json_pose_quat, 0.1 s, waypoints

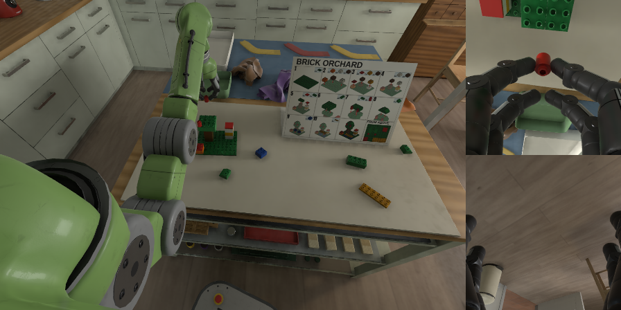R 156 -588 818, -6 -20 -98, 96 -27 0, 126, tips 18 -74 147, 18 74 147, -18 74 147, -18 -74 147. L 644 372 1055, 20 8 -98, -43 90 -1, 13, tips 18 14 146, 18 -15 147, -18 -10 146, -18 10 146. Base. Head 24 52. Camera 100 31 1512, 56 25 -79, 40 -92 0
{"right": {"position": [0.156, -0.588, 0.818], "rotation": [0.064, 0.793, 0.599, -0.084], "gripper": 0.126, "thumb": [0.018, -0.074, 0.147], "index": [0.018, 0.074, 0.147], "middle": [-0.018, 0.074, 0.147], "ring": [-0.018, -0.074, 0.147]}, "left": {"position": [0.644, 0.372, 1.055], "rotation": [0.107, -0.217, 0.970, 0.017], "gripper": 0.013, "thumb": [0.018, 0.014, 0.146], "index": [0.018, -0.015, 0.147], "middle": [-0.018, -0.010, 0.146], "ring": [-0.018, 0.010, 0.146]}, "base": [0.000, 0.000, 0.000], "head": [0.411, 0.909]}

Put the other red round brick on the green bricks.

{"right": {"position": [0.157, -0.589, 0.818], "rotation": [0.064, 0.793, 0.600, -0.082]}, "left": {"position": [0.645, 0.370, 1.054], "rotation": [0.106, -0.210, 0.972, 0.016], "gripper": 0.000, "thumb": [0.018, 0.011, 0.146], "index": [0.018, -0.012, 0.146], "middle": [-0.018, -0.011, 0.146], "ring": [-0.018, 0.009, 0.146]}, "base": [0.018, -0.056, 0.074], "head": [0.429, 0.909]}
